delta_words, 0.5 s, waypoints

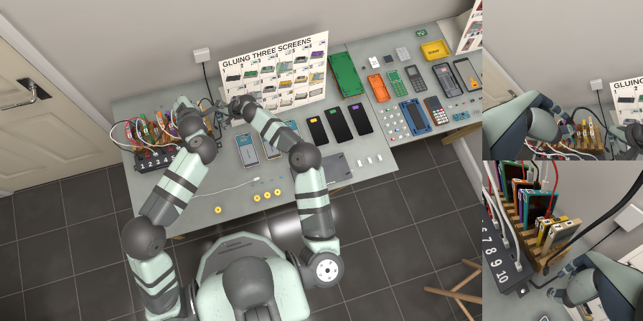R -45 1149 458, -11 92 -37, -56 25 79, 13, tips 13 22 105, 13 58 105, 5 37 63, -8 34 55. L -113 871 399, 28 91 32, 74 0 -67, 4, tips 11 -27 105, 13 -51 106, 6 -38 53, -8 -36 47. Base. Camera 1253, 2 96 26, 100 -2 0

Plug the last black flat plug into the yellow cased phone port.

R left 21 up 3 near 11 tipaway 8 cw 9 tipleft 5 open 1t500500500i500499500m500500500r500500500 L right 0 close 4t501490497i501509497m500500500r500500500 B500500500
